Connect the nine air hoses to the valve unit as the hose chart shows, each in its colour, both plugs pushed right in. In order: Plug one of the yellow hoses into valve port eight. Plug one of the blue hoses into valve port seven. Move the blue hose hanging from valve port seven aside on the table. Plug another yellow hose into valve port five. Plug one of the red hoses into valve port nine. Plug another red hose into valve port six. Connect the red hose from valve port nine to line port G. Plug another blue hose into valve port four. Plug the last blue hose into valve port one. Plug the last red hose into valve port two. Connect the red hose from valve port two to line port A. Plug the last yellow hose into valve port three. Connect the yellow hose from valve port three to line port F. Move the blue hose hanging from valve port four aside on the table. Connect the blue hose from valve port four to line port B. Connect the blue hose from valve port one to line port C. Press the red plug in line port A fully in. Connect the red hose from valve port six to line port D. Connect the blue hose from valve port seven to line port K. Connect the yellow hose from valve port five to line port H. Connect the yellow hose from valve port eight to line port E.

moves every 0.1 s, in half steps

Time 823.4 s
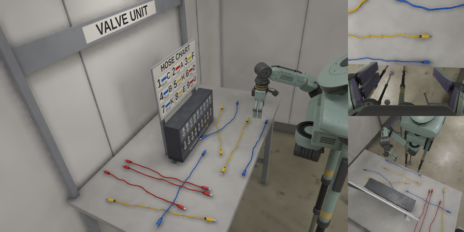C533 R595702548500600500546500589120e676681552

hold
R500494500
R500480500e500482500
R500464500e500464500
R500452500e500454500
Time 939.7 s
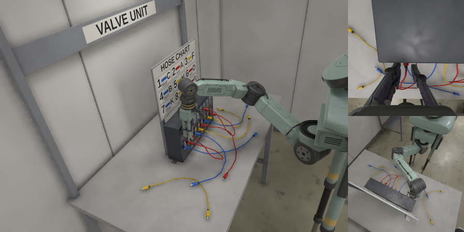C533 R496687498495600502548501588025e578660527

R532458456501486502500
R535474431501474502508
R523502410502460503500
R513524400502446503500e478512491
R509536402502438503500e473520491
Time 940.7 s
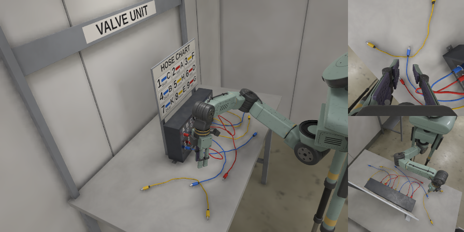C533 R505696456488599495459500591033e569666522

R507540418496432505500e461538480
R507542413496432505500
R508546412495434503500
R507546413495438503500
R508546415497446502500e459534462
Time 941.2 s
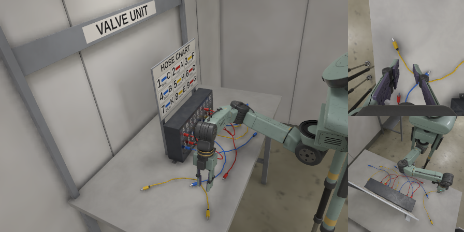C533 R507709431492598484411500546033e557677515

R508546422497454502500e464530461
R506546437496466500500e472532470
R505542459496478500500e481530481
R502536477498488501500e491522494
R502524492e498514501
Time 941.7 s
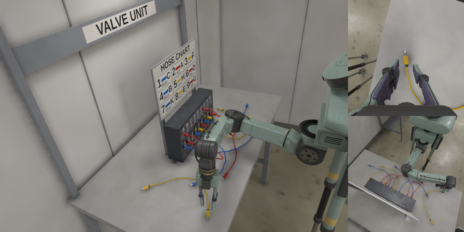C533 R508720418495598481403500523033e550684507

R499514498e501504502
Re501502502
hold
hold
hold
R499516503500492500500
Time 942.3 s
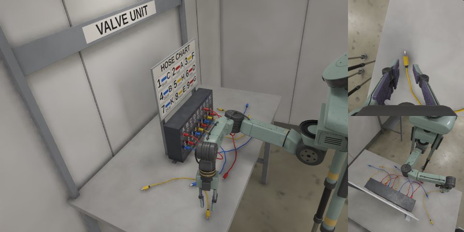C533 R508721418495598481403500524033e550685508

R498532504500486500493
R498536504500486500500
R501528502500490500490
R501520502
R500514500
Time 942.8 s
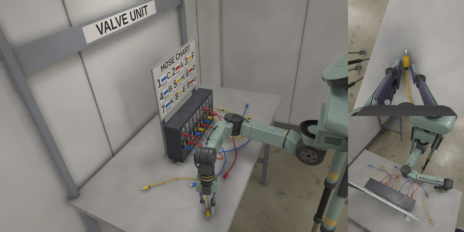C533 R508728419497598480401500514023e550690509

hold
hold
R499504498500500500477
hold
hold
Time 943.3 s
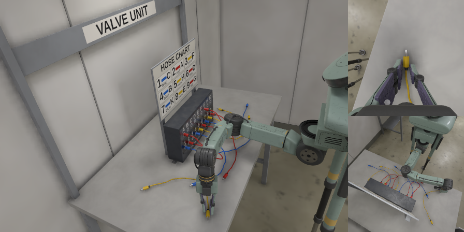C533 R508729419497598480401500514014e550691508

hold
R500502500
hold
hold
hold
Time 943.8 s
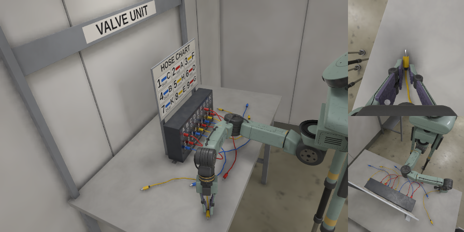C533 R508729419497598480401500514014e550691509

hold
hold
R500476500500502500500
R497448499500506500500e499464491
R493416497500512500500e499446487
R491394496500520500500e499436479
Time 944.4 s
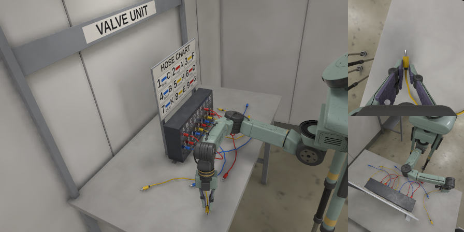C533 R507719419496598480402500519013e550685507

R486380492500530500500e501424471
R483374492500536500500e503418463
R483368492500542500500e505416459
R485370498498544501500e514420465
R491380520486546509500e531438504
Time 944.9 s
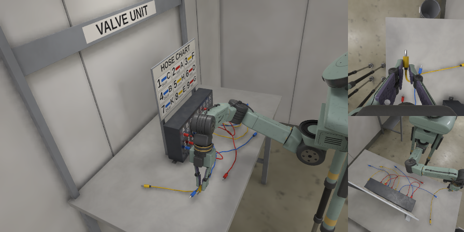C533 R503688417491598482412500547013e552663498

R501390542477548517500e549458547
R516418575477550517500e563478578
R530446600481552512500e574488591
R537478611489550502500e577498589
R542498615495552496500e577500577
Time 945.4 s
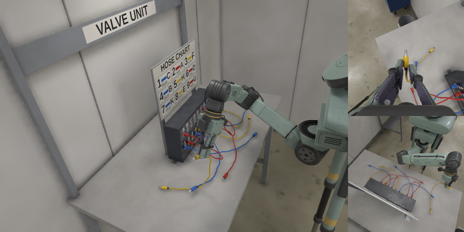C533 R508666437468592476445503584013e569657517

R547512619499554491500e580502570
R547520619501552490500e581502560
R544524619503550489500e581504553
R543526617504550488500e578504545
R541534621505552485500e574506539
